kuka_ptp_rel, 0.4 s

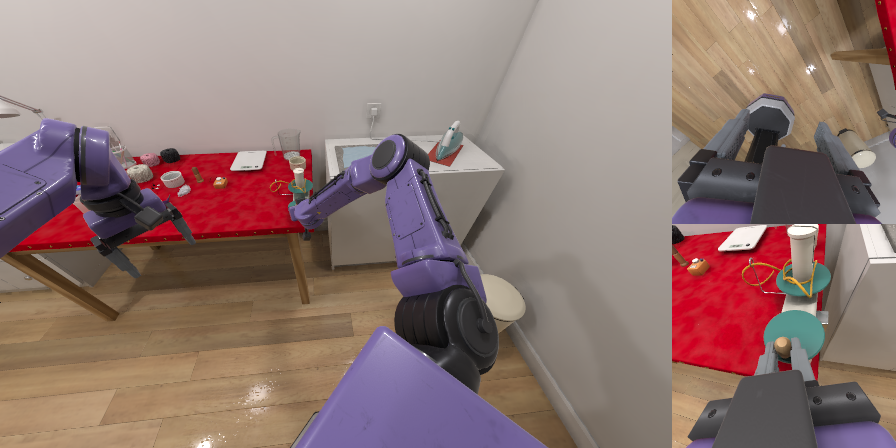R joints 121 46 14 90 13 41 -64, 651 -492 823, 74 -39 -55, -46 -89 1, 22. L joints 120 -6 69 50 91 112 -165, 548 -58 1044, 0 0 -100, 0 -100 0, 94. Torso joints 675. Camera 102 -63 1395, 46 -55 -69, -77 -64 0

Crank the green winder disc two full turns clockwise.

R: PTP_REL {A1 -1.48, A2 -1.82, A3 0.84, A4 -2.18, A5 1.97, A6 -0.77, A7 -0.09}
R: GRIP(19.8)
L: PTP_REL {A1 -0.03, A2 -0.06, A3 -0.01, A4 -0.11, A5 0.00, A6 0.02, A7 -0.08}
